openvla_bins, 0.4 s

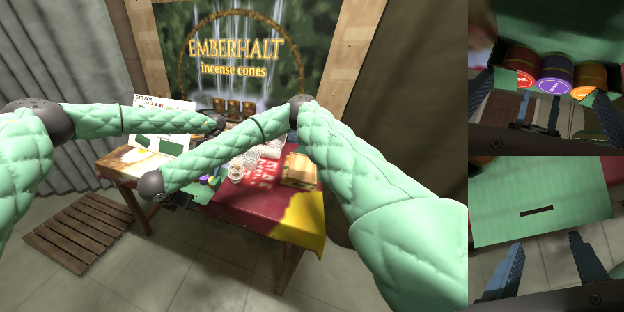R -179 183 632, 19 48 86, 91 24 -33, 50. L -132 62 711, -25 97 1, 91 24 -32, 110. Camera 512, 0 -82 -57

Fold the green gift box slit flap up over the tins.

131 114 126 128 128 128 116 128 128 128 128 128 128 254
